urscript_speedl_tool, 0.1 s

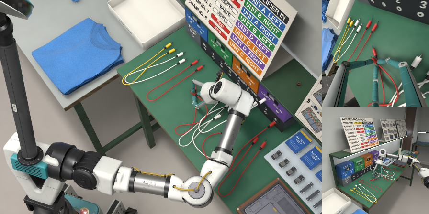R -15 1805 986, -37 82 43, 53 57 -63, 13, tips 0 -14 200, 11 6 199, -11 7 199. Base. Camera 1829, -8 89 46, 100 9 0

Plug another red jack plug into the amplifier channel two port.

speedl(in_tool([0.000, 0.000, 0.000, 0.00, 0.00, 0.00]), a=5)
rq_move(235)
set_thumb([0.000, 0.000, 0.000])
set_index([0.000, 0.000, 0.000])
set_middle([0.000, 0.000, 0.000])
set_base([0.000, 0.000, 0.00])
